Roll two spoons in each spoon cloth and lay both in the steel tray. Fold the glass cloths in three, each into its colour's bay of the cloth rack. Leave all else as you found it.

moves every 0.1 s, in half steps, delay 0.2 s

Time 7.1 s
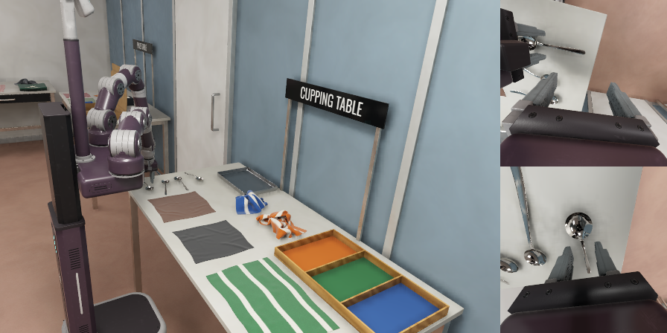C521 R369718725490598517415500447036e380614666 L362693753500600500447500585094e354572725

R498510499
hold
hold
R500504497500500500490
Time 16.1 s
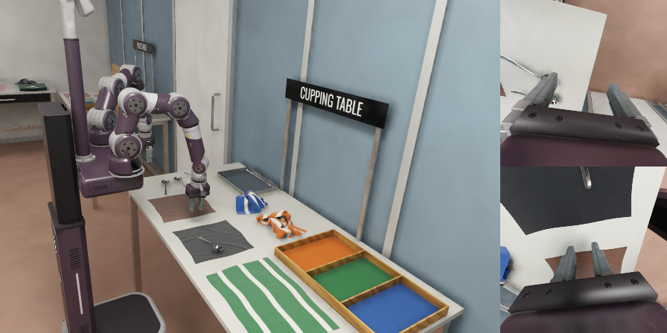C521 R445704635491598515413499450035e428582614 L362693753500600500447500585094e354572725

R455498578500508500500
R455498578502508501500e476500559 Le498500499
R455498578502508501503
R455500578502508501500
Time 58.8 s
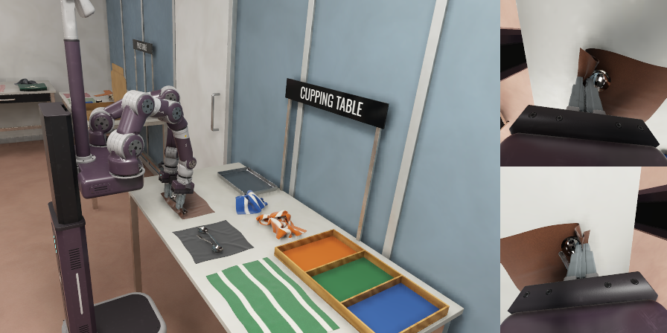C521 R426713651481597489417478449002e420594634 L407715683488598485584518551006e408589690

R521508515494500513500 L514506529501502520500
R518508513493500510500 L515508513499502516500e457546485
R518506510495500507500 L516504511500502514500e459544481
R514508505495500507500 L512506511504504515500e464544478
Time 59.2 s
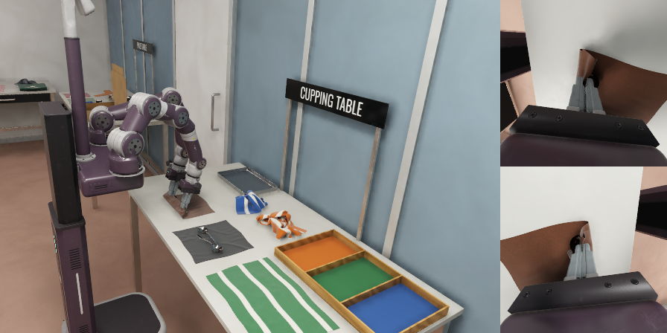C521 R431715655472595483420467450002e425600637 L410715689476595479581532550006e409593695

R513506506 L515504513504504515500e469542478
R508508506499500502500 L520508517e471550479
R504504505 L517506514e472544478
Le471542475
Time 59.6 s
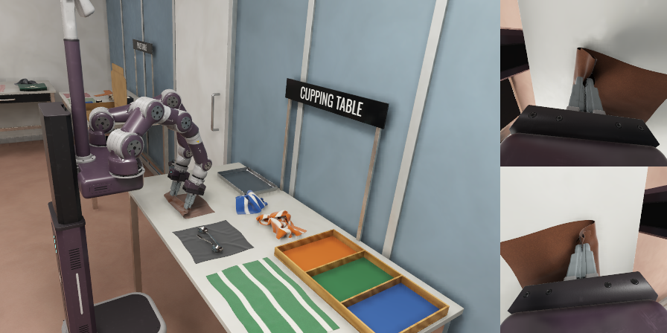C521 R434717656469593481421463451002e428605638 L411716689475594477580533550006e408595695

Le471542475
R498498499 Le471542475
Le471542475
R500500500499500502500 Le471542475
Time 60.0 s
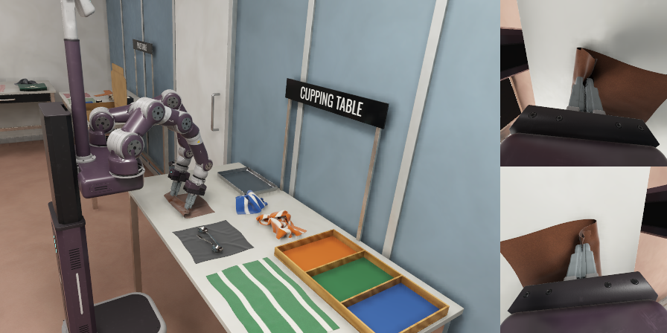C521 R434717657469593481421463451002e428605638 L411716689475594477580533550006e408595695

Le502528487
R498498499 Le502528487
R498498499 L498498499500500500500
R498500499500500500514
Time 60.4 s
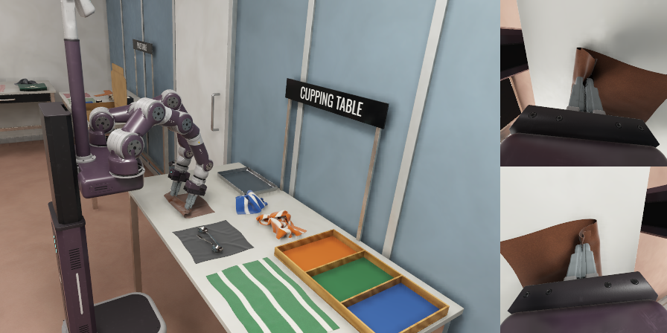C521 R434717657468593481421463452002e428606638 L411716689475594477580533550006e408595695

R500498500501500498506 L500498500501500498500
R503496502501500498510 L502498501500500497510
R506496502502500497500 L505498503501500496500
R509498504503500495511 L510498507502500494512
R511498505503500495500 L511498508502498494500
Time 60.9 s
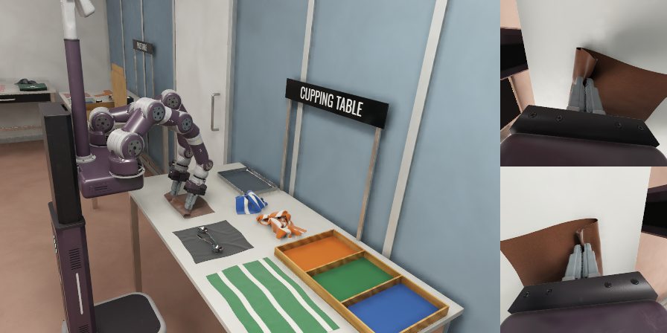C521 R435717657469593481420464451015e428605638 L412716690477595477581532550016e408595696

R511498505503500495509 L513498509502498494507
R513498506506500492500 L518498510503500492500
R518498510506500487505 L522500513506500487505
R522498513508500486500 L527498517509500484500
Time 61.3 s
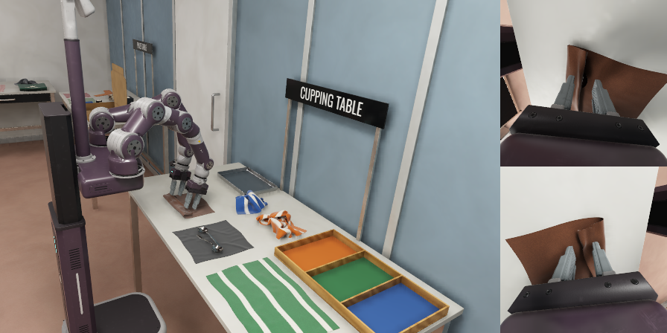C521 R437717659473595484419468450034e428604637 L415716692481596478582528551035e407594697

R526498516511500484500 L529496518510500485500
R526494516511500484500 L529492515509500487500
R524486514509500484500 L525484513506500487500
R520482509508500486500 L521476512505500489500
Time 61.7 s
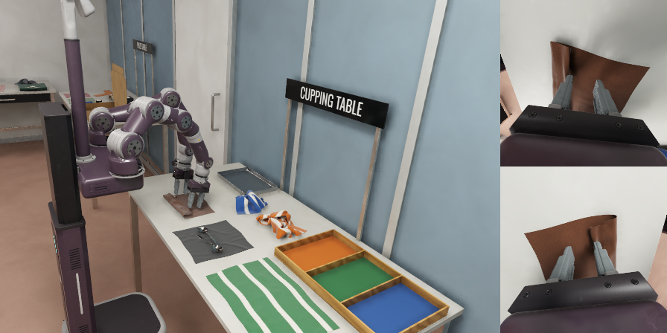C521 R443716663485599492416483448039e427602637 L422716696492599485584515552040e407592696

R517476507506500487504 L516470509506500492500
R513472502504500491500 L508468503503500495500
R508470499505500493497 L504466501503500495500
R508470496503500495500 L502466501503500495500
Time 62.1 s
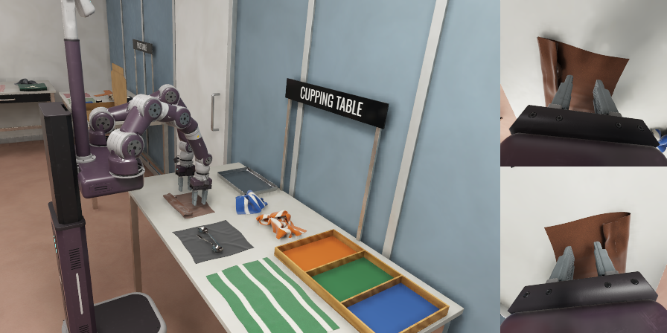C521 R447712664493600496415493448043e426597635 L425711698498599489585508552040e405587696

R509470494503500495500 L500468500501500496500
R508472496503500495500 L500472500501500496500
R504476498501500496500 L502474501
R503480500501500496500 L500480500501500498500
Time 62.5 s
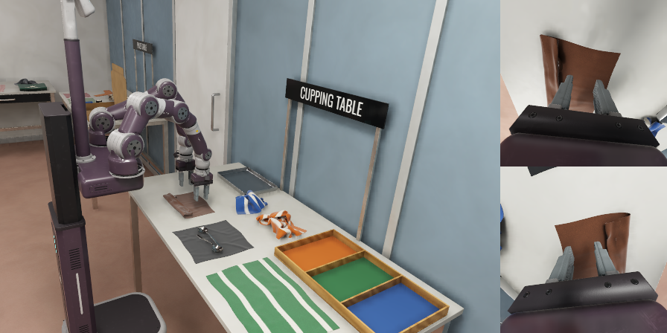C521 R450706664498600500415498448040e424591632 L426704698502599490585504553040e402580695

R501486498 L500484500
R501492498 L500490500
hold
hold
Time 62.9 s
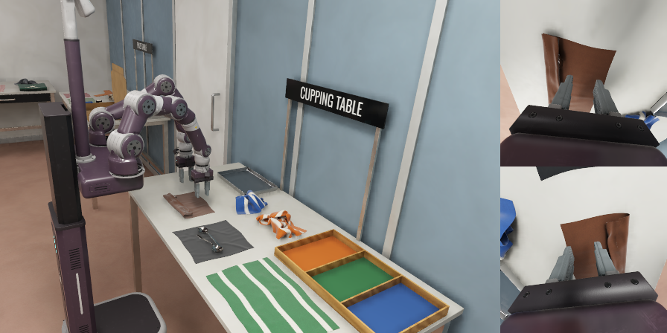C521 R450702664500600500415500448040e424589631 L426700699503600491585502553040e401577694

hold
hold
L501498498501500498500
L510498500502500494500
L520498502501500491500
